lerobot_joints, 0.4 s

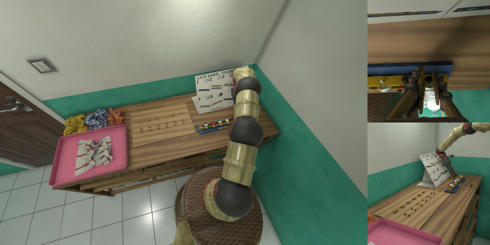R joints 30 65 15 44 -18 89 -25, 560 -397 59, -61 0 -79, 1 -100 0, 14. Torso joints 257. Base. Camera 48 169 934, 50 -13 -86, -25 -97 0
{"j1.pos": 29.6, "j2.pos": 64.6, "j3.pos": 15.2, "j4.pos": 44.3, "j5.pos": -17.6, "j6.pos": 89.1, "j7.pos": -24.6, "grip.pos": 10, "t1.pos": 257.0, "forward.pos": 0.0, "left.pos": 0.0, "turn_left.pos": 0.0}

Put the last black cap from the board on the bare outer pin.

{"j1.pos": 29.5, "j2.pos": 64.6, "j3.pos": 15.7, "j4.pos": 44.6, "j5.pos": -18.0, "j6.pos": 87.8, "j7.pos": -24.2, "grip.pos": 8, "t1.pos": 257.1, "forward.pos": 0.0, "left.pos": 0.0, "turn_left.pos": 0.0}
